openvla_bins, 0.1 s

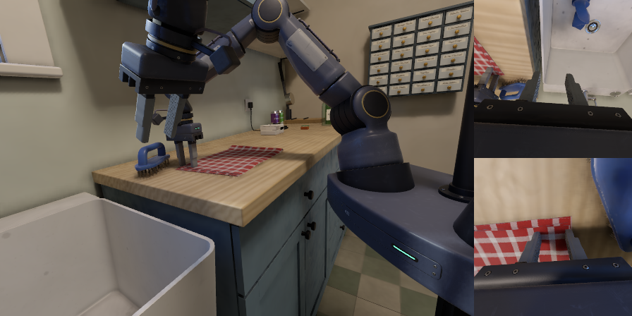R -153 15 678, 9 97 23, -85 -5 53, 40. L -129 -44 351, -34 81 49, -58 23 -78, 41. Camera 1095, -8 -97 -23

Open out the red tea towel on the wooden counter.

128 128 128 128 128 128 69 128 128 128 128 128 128 94
